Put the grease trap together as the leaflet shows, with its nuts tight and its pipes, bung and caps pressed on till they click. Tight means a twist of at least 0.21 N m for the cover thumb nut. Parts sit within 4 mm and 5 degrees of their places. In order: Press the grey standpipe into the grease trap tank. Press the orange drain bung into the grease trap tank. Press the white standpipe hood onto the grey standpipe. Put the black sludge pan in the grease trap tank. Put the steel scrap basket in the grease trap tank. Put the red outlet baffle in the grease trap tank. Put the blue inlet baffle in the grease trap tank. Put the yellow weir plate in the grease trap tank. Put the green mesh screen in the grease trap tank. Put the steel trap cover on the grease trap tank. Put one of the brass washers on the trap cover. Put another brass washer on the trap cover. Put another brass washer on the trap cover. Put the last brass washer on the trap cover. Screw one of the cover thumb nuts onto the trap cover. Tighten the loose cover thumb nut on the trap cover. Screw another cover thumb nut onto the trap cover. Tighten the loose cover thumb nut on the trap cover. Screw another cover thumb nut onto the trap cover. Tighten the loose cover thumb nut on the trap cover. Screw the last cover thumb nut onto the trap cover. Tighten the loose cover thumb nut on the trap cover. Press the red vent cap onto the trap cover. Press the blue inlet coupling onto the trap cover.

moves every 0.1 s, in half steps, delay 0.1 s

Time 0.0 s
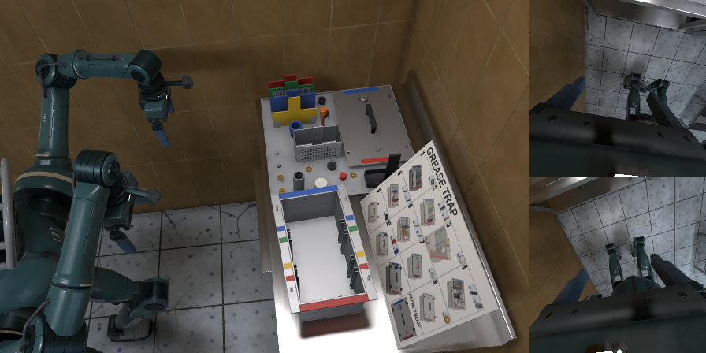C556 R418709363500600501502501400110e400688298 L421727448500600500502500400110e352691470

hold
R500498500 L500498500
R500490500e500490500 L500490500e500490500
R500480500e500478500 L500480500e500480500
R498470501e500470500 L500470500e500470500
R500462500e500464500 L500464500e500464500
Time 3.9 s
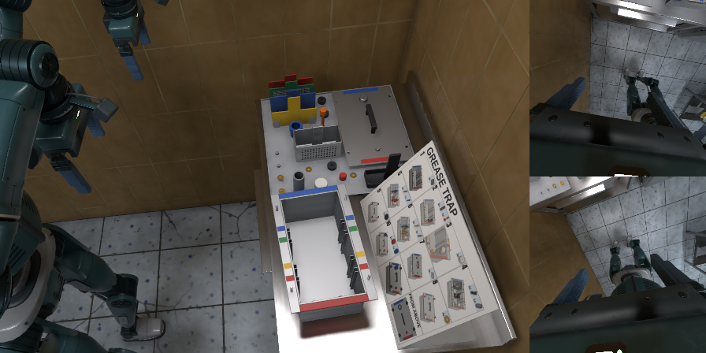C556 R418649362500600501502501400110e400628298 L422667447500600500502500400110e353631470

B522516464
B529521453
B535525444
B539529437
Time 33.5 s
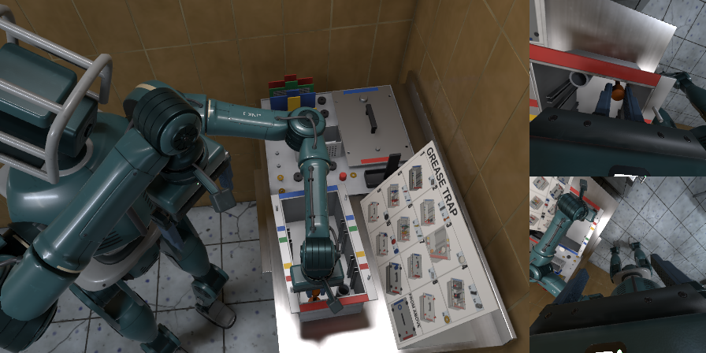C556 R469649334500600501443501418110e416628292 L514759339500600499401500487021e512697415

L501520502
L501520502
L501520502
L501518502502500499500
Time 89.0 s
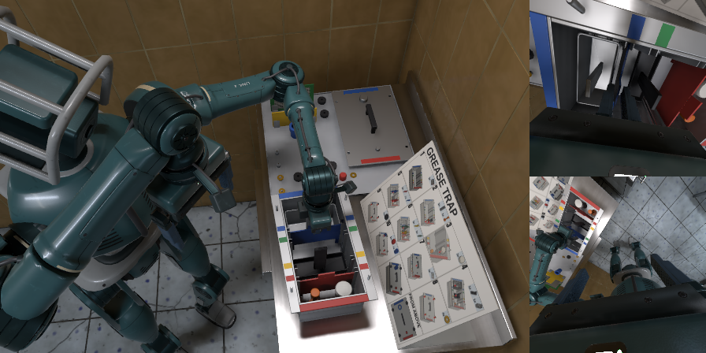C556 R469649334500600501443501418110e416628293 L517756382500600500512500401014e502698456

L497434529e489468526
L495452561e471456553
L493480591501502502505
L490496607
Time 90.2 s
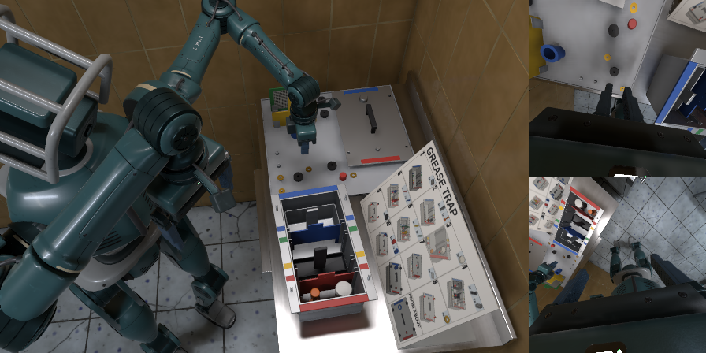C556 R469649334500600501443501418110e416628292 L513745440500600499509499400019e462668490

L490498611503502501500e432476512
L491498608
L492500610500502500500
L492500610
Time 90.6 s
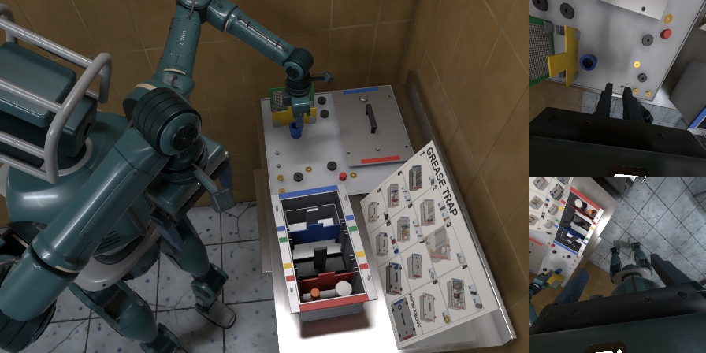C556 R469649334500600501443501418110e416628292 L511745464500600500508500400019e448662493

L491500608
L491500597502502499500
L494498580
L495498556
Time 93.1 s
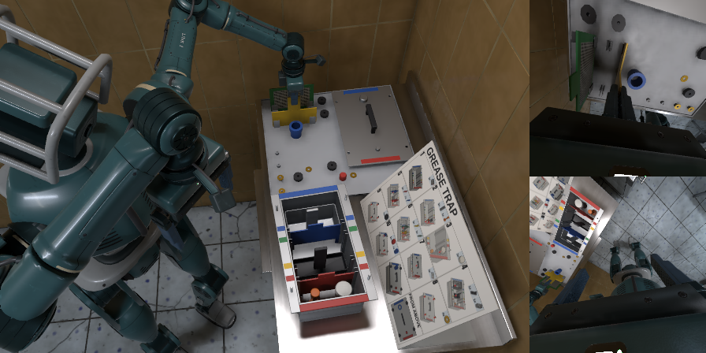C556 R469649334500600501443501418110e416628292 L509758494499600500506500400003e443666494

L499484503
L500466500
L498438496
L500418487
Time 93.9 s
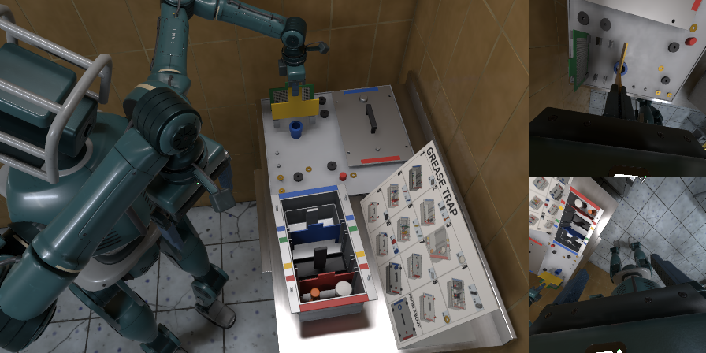C556 R469649334500600501443501418110e416628292 L510738482499600501506501400002e438659492

L510470393
L510470393
L509472396498498501500
L509472394
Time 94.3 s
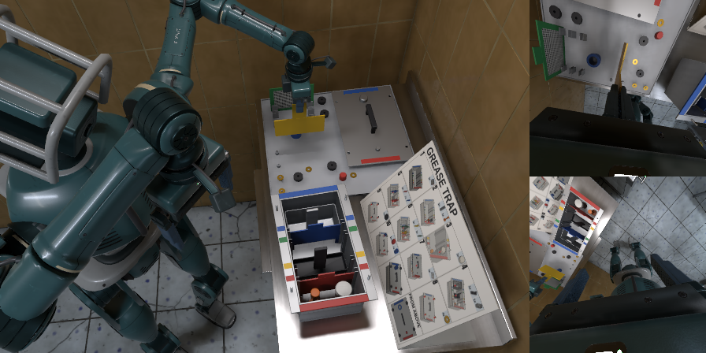C556 R469649334500600501443501418110e416628292 L512731459500600501507501400002e444659492

L509472396
L511470395e575532488
L510470393e586546483
L510470393500498500500
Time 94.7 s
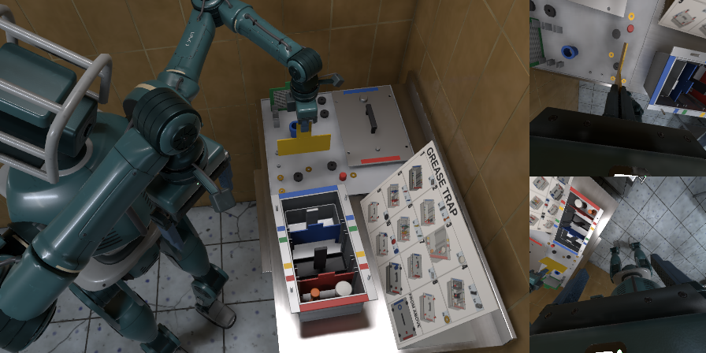C556 R469649334500600501443501418110e416628292 L514725436499600500508500400002e459663490

L511470395
L509472396
L509474394
L509476396500498500500
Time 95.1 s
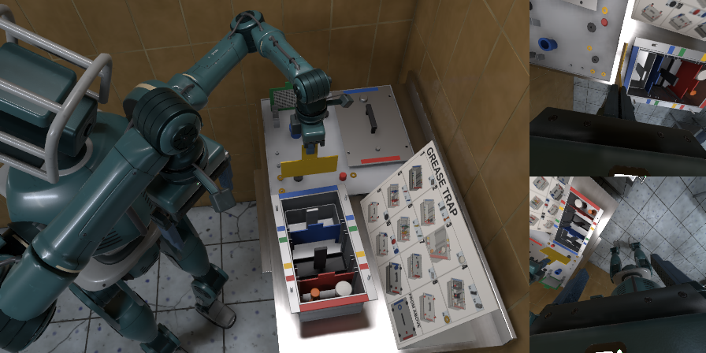C556 R469649334500600501443501418110e416628292 L516718412500600500509501400002e481677481

L510484393e588554401
L508496390e572522404
L509506392497500499500e556500408
L509512392497498499500e546488411
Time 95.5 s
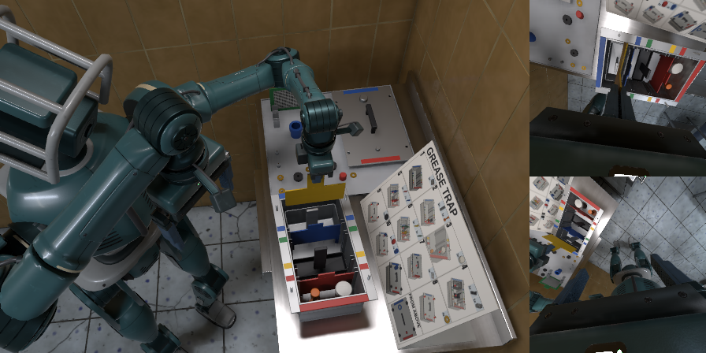C556 R469649334500600501443501418110e416628292 L518715389500600501510501401002e501689459

L510516389e540476412
L510516393e532468418
L509514403e524470425
L507512422497498499500
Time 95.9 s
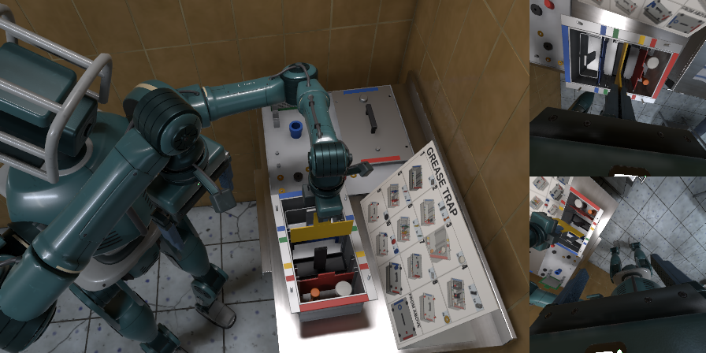C556 R469649334500600501443501418110e416628292 L520718365500600501511501401002e511685439

L505516453
L503520480
L502518495
L500510500
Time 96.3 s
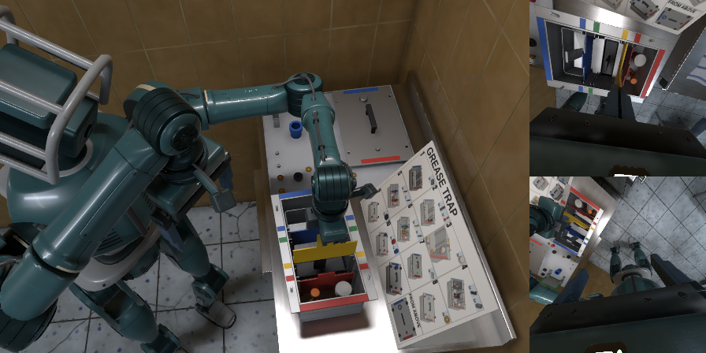C556 R469649334500600501443501418110e416628293 L520722356500600500512500401002e513684430

hold
hold
hold
L501512502
L501526502501500502500
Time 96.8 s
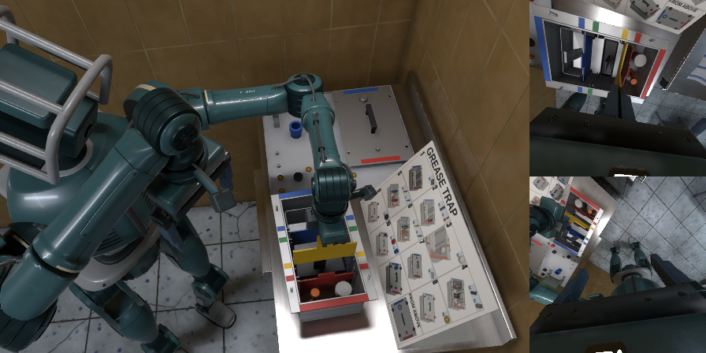C556 R469649334500600501443501418110e416628293 L520723356500600500512500401002e513684430

L501532502
L501530502
L499530503
L498534501
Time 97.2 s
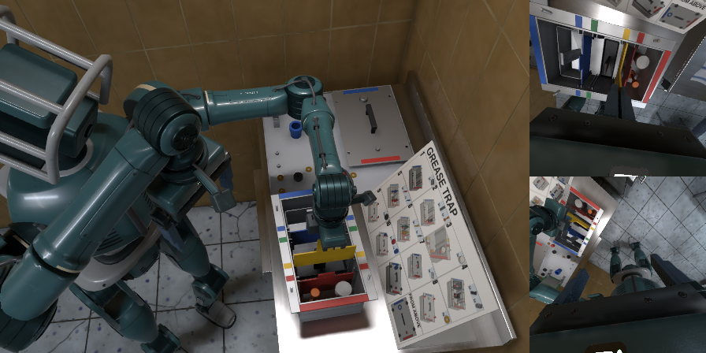C556 R469649334500600501443501418110e416628293 L520729356499600500512500401002e512687431

L500550500
L500568500
L502580499
L502580499e495526503
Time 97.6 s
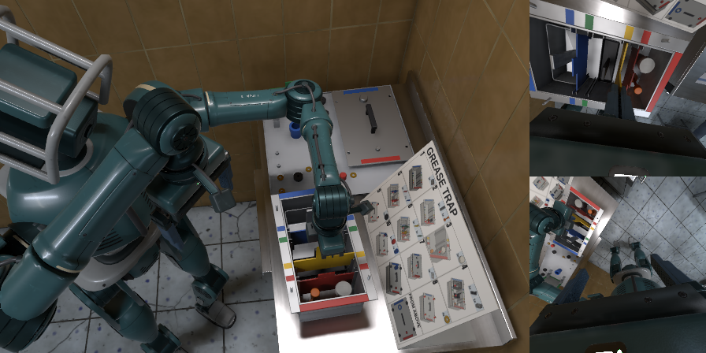C556 R469649334500600501443501418110e416628293 L520740357499600500512500401002e512692432

L500570500e496522500
L500558500e496520500
L498544501e497516499
L500526500
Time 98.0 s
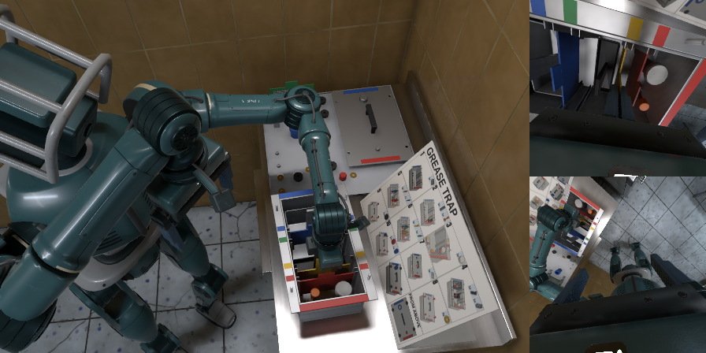C556 R469649334500600501443501418110e416628292 L520756356499600500512500401002e511697432

L501512502
L501508502
hold
hold
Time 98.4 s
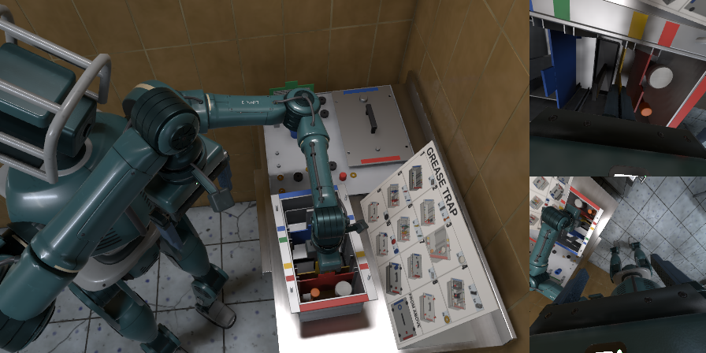C556 R469649334500600501443501418110e416628292 L520759356500600500512500401002e511698432

L501504502
L501502502500500500515
L500502500500500500512
hold
L500498500
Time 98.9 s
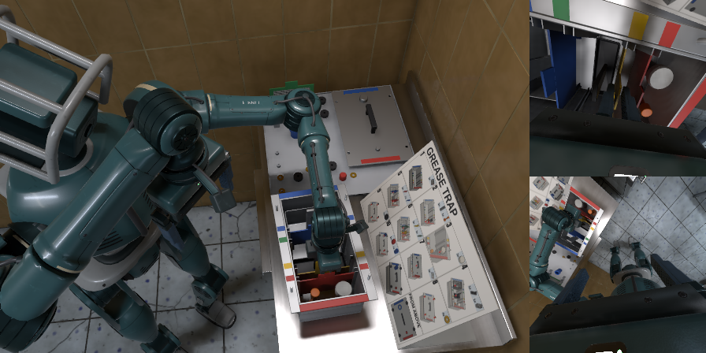C556 R469649334500600501443501418110e416628292 L520759356500600500512500401014e511698432

L500496500
L500484500
L499470503
L499450512
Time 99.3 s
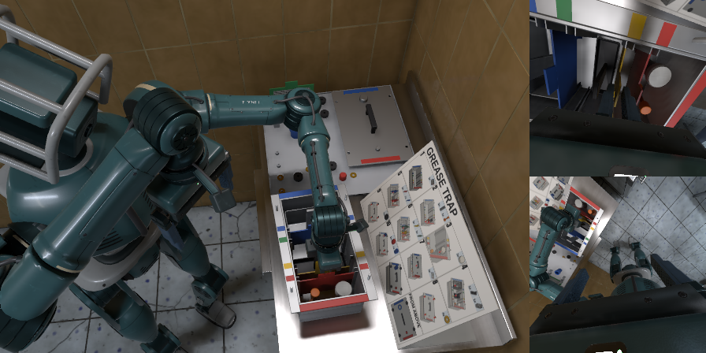C556 R469649334500600501443501418110e416628292 L520757356500600500512500401014e511698432

L497438529
L494454559
L492480590501502502505
L490494602
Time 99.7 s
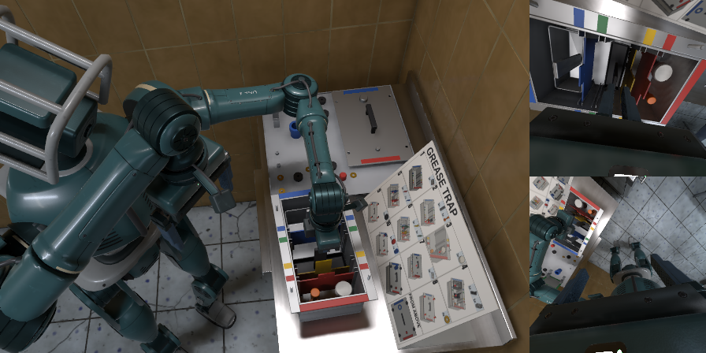C556 R469649334500600501443501418110e416628292 L519746366500600500512500401016e510693439

L490498607
L490500607
L491500606
L491500604500502500500
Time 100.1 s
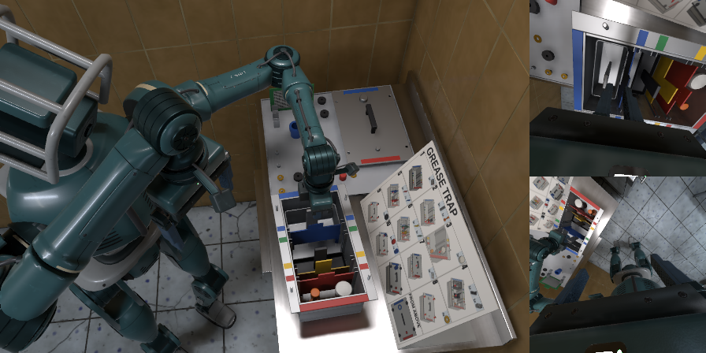C556 R469649334500600501443501418110e416628292 L517746390499600500511500401019e500689461

L490500607
L490498607
L490498607
L491500606
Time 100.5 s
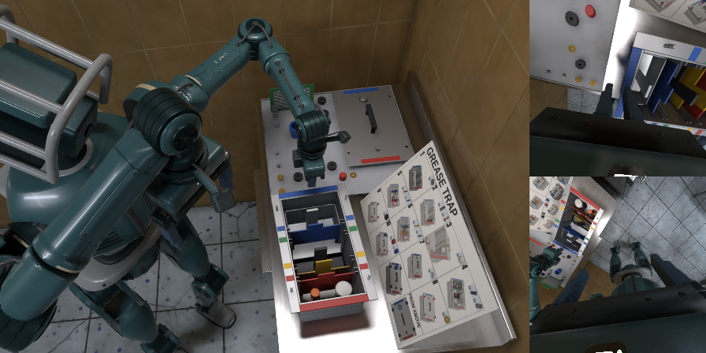C556 R469649334500600501443501418110e416628292 L515746413500600499510499400019e484682479

L491500606500502500500e416468546
L490500607
L490498607
L491500608
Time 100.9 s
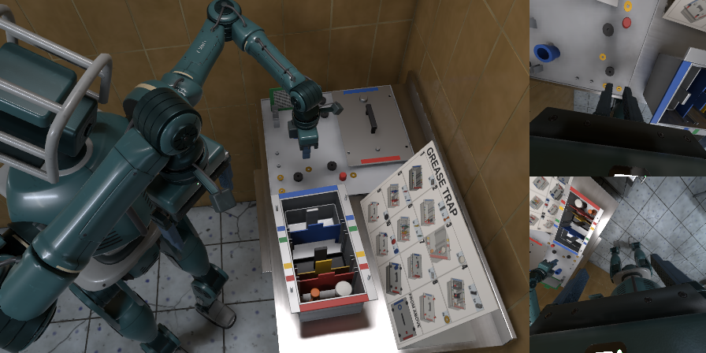C556 R469649334500600501443501418110e416628292 L514746437500600499509499400019e465674490

L491500606
L490500607503502501500e432482512
L491498606e444490509
L491498606500502500500e449492506
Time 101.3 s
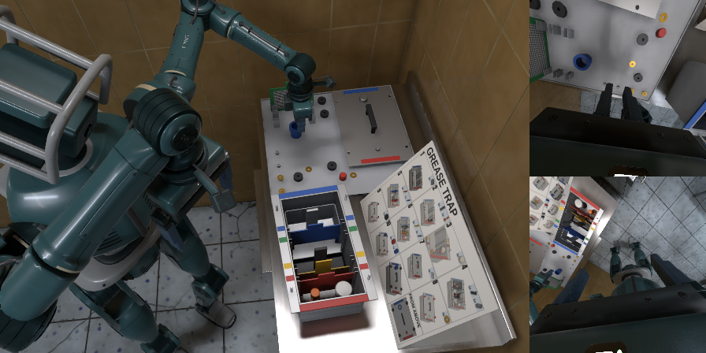C556 R469649334500600501443501418110e416628292 L511746460499600500508500400019e449668493

L490500607e454492503
L490500607e462496501
L491498606e471500501
L491500606502502499500
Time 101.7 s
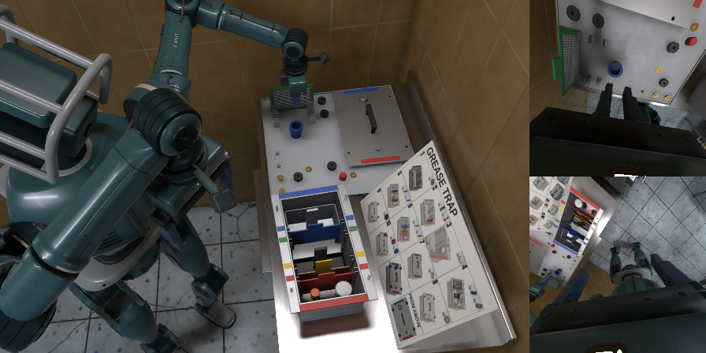C556 R469649334500600501443501418110e416628292 L510745484499600500507500400019e439667494

L491500606
L491500592
L494498575
L495500552
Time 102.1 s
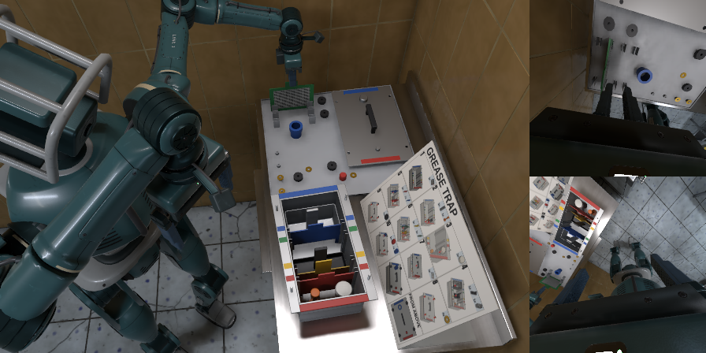C556 R469649334500600501443501418110e416628292 L508745506500600500506500400019e436668495

L498500530
L499500516
L499500507
hold
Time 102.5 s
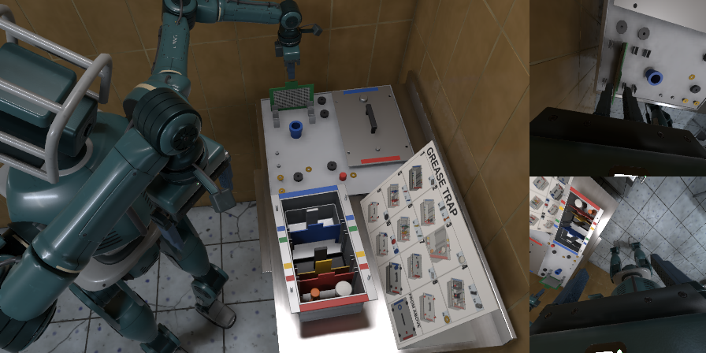C556 R469649334500600501443501418110e416628292 L507745512499600500506500400019e437669495

hold
hold
L500514500
L501530497
L501544497
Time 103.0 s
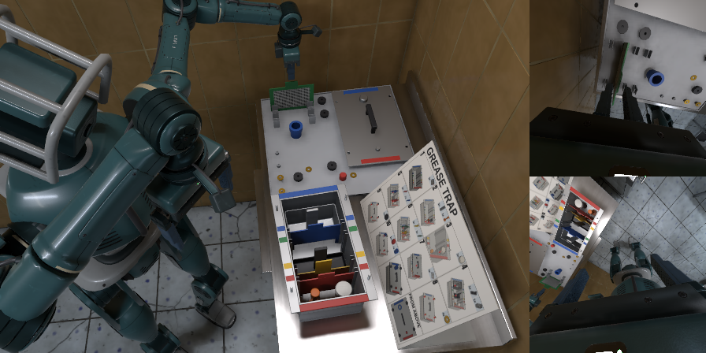C556 R469649334500600501443501418110e416628292 L507747512499600500506501400019e437669495

L500552500
L500542500
L502528499502502499500
L500514500
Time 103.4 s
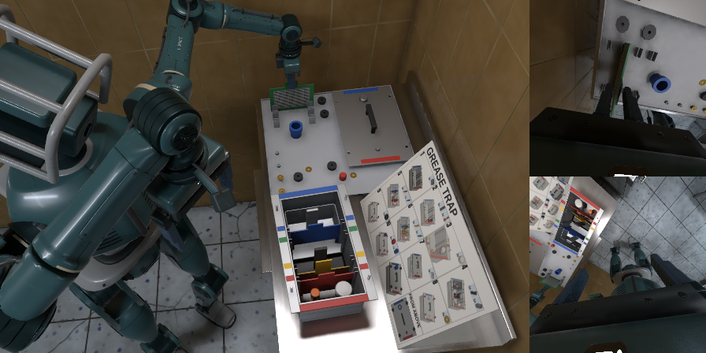C556 R469649334500600501443501418110e416628292 L507757512499600501506501400019e439672495

L500508500500500500500
hold
hold
L500500500500500500481
hold
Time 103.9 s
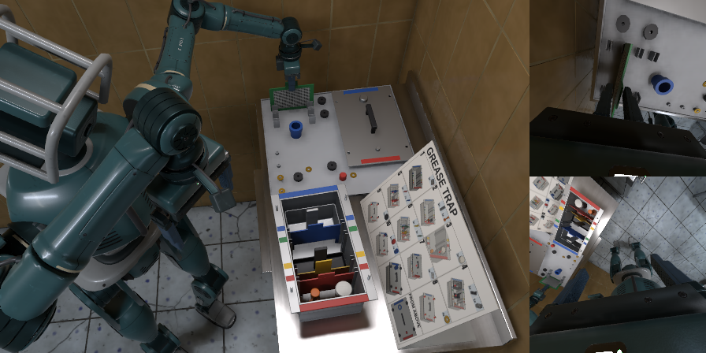C556 R469649334500600501443501418110e416628292 L507758512500600501506501400019e440673495

hold
hold
hold
hold
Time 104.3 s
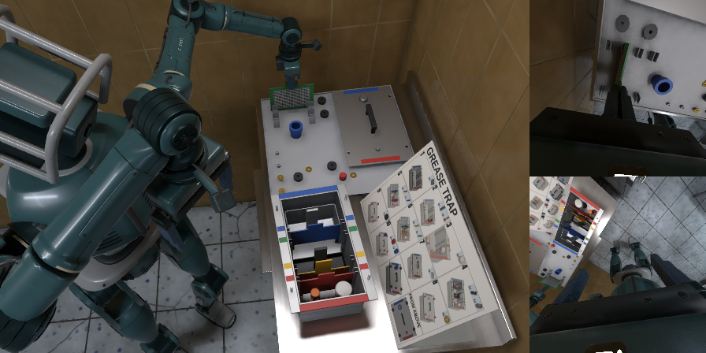C556 R469649334500600501443501418110e416628292 L507758512500600501506501400003e440673495

L500496500
L500484500
L500468500
L501442493
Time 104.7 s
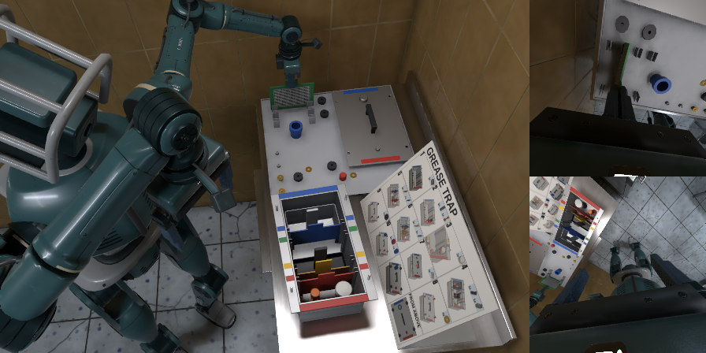C556 R469649334500600501443501418110e416628292 L507756512500600501506501400002e440672495

L500426478e479480498
L503434445
L508452415
L510466401498498501500
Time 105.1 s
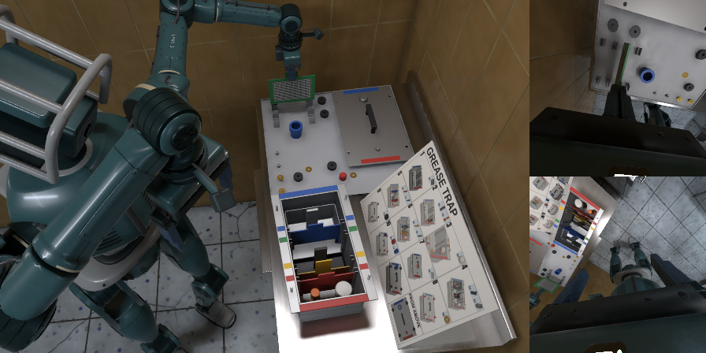C556 R469649334500600501443501418110e416628292 L508742503500600501506501400002e435668495

L509472396
L509474394
L509476394e518498500
L510474393500498500500e528506501
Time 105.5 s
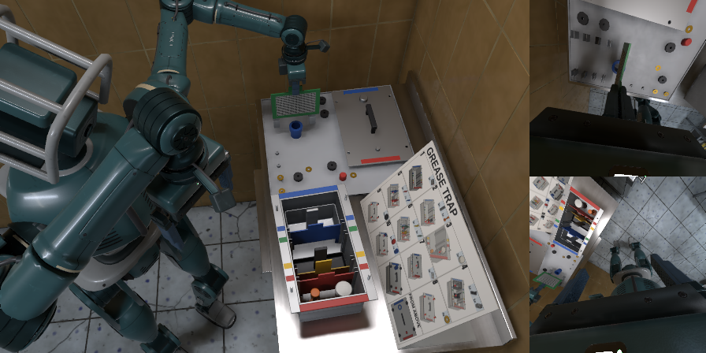C556 R469649334500600501443501418110e416628292 L510736480500600501507501400002e437664494

L511474395e536502500
L509474394e546504497
L507474395
L509474396498498501500
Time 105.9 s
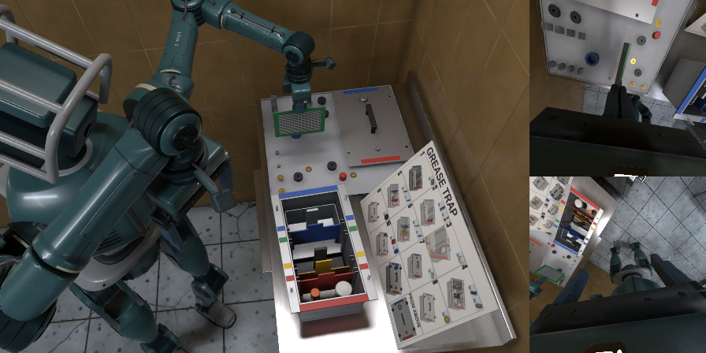C556 R469649334500600501443501418110e416628292 L512730457500600501508501400002e445665493

L509474396
L510474393
L509474396
L509474396
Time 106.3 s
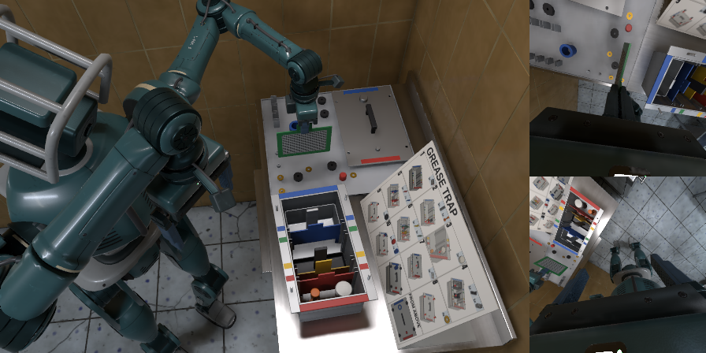C556 R469649334500600501443501418110e416628292 L513724434500600501509501400002e461669491

L509474394500498500500
L509474396
L509476396
L510478393497498499500e593546414
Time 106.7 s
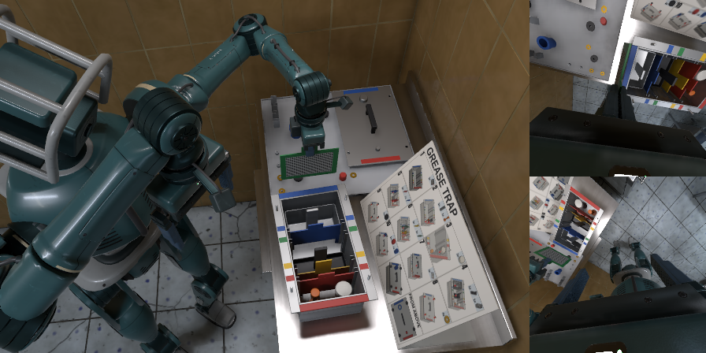C556 R469649334500600501443501418110e416628292 L515718411500600501510501401002e483679480

L510484393e583534403
L509498394e569522403
L508514397500500500500e554504413
L507522409e540490425
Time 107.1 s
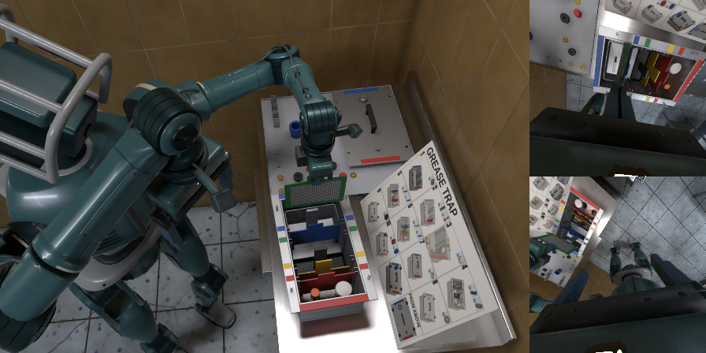C556 R469649334500600501443501418110e416628292 L517716387500600500511500401002e501687459

L505522427499498498500e527488443
L504522455e514492470
L502520483
L501514497498500501500
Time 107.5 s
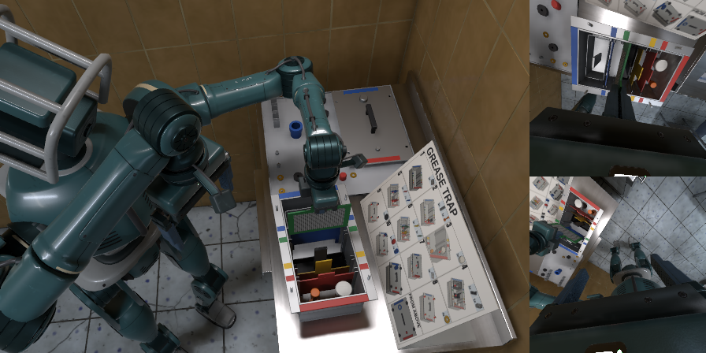C556 R469649333500600501443501418110e416628292 L518721374501600501512501401002e508685446

L500508500
L500504500
hold
hold
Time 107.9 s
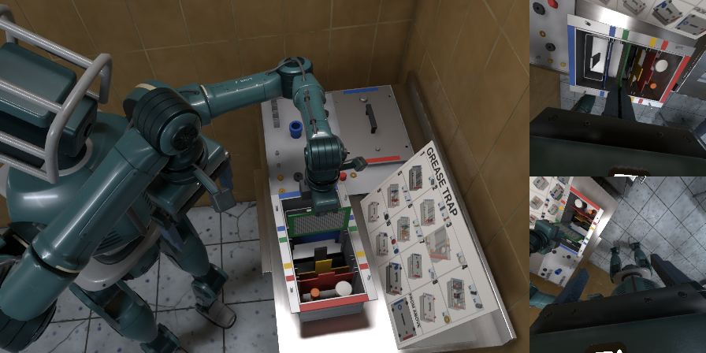C556 R469649334500600501443501418110e416628292 L518723374500600500512500401002e508686446

hold
L500512500
L500526500
L500532500
L500532500
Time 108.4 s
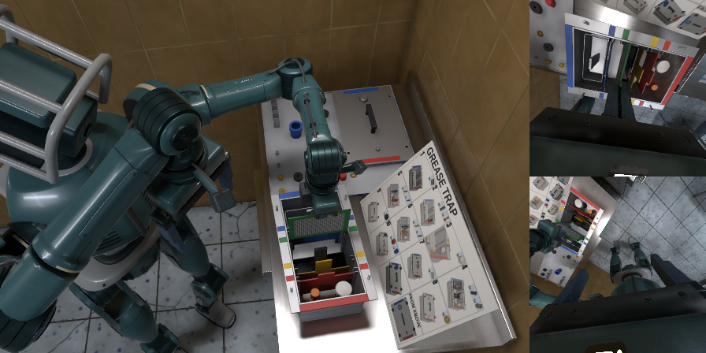C556 R469649334500600501443501418110e416628292 L518726374500600500512500401002e508687447

L500530500
L498534501
L500550500
L500568500
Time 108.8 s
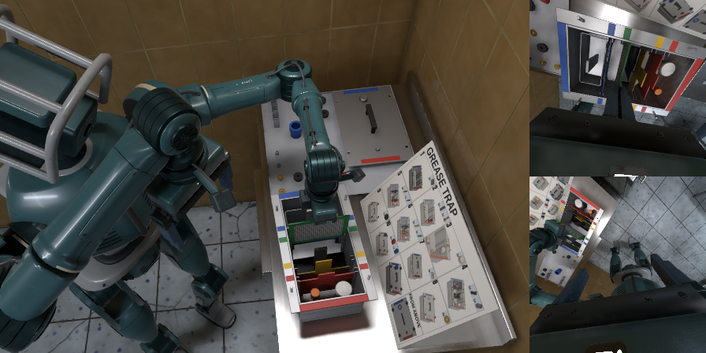C556 R469649334500600501443501418110e416628292 L518734374500600500512500401002e507689448

L500580500
L500582500
L500570500
L502558499499498498500
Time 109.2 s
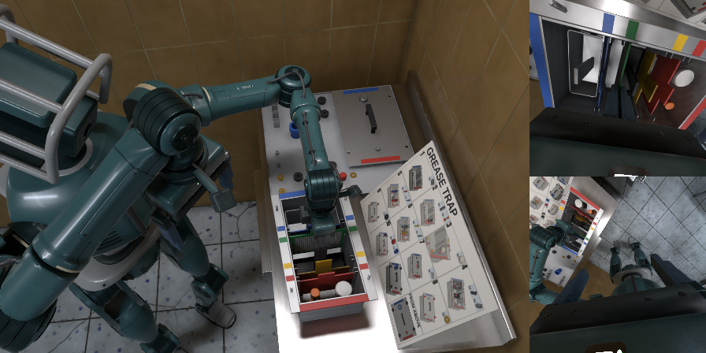C556 R469649334500600501443501418110e416628292 L518751374500600500512500401002e506695449

L502542499
L500526500500500500500
L500512500
hold
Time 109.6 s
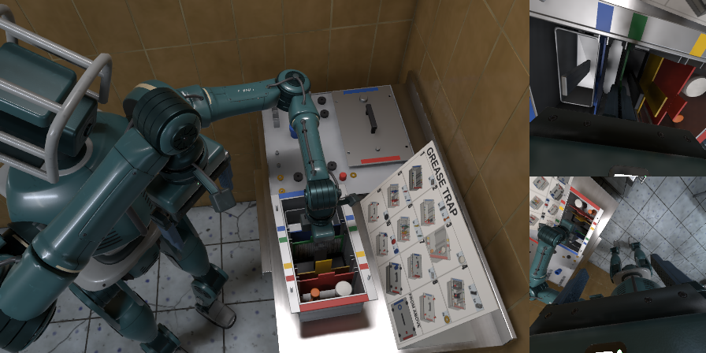C556 R469649334500600501443501418110e416628292 L518759374500600500512500401002e505698448

hold
hold
L501504502500500500514e501494502
L501502502500500500512
hold
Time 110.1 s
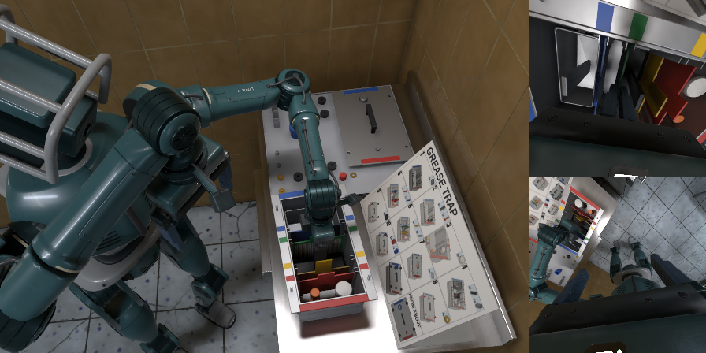C556 R469649334500600501443501418110e416628292 L518759374500600500512500401010e505698448

hold
L500496500
L500488500
L500476500
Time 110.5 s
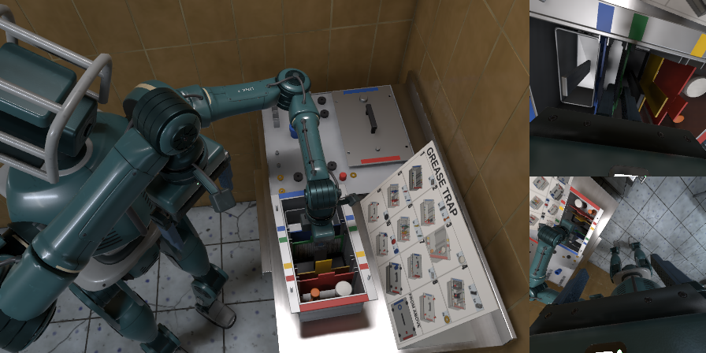C556 R469649334500600501443501418110e416628292 L518759374500600500512500401014e506698449

L500462500
L498456501
L497464499
L500478500
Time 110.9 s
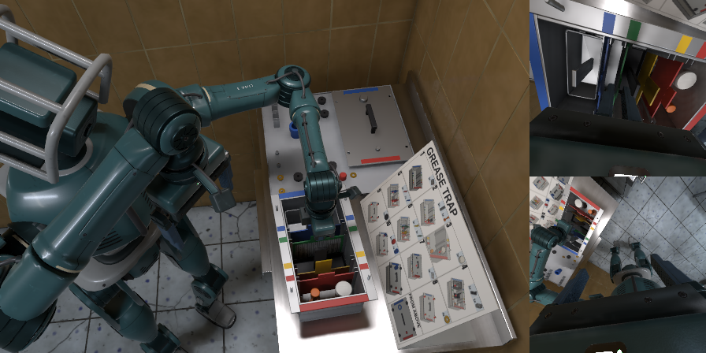C556 R469649334500600501443501418110e416628292 L518752374500600500512500401014e506695449

L500488500
hold
hold
hold
B499502497
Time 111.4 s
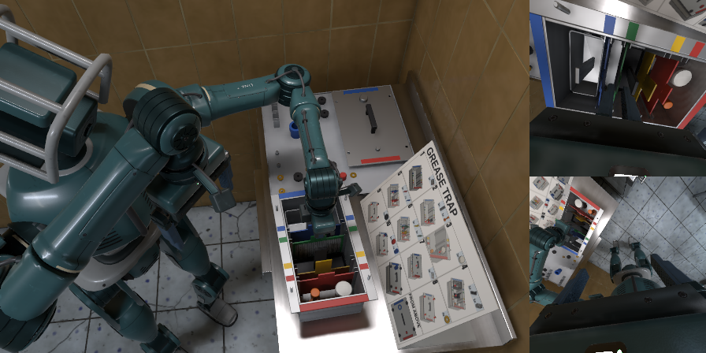C556 R469649334500600501443501418110e416628292 L518748374500600500512500401014e506694449

B498508488
L500498500 B496517475
B495524464
B494528458
